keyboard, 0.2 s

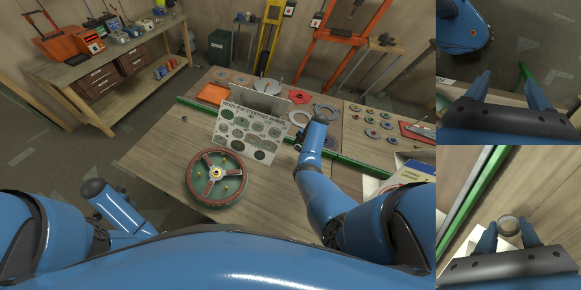R 489 745 482, 0 100 0, 39 0 -92, 45. L -444 744 160, 0 100 0, -93 0 38, 71. Base. Camera 848, 0 83 55, 100 0 0

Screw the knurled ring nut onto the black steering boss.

R> x10 B 0 10 -1.2
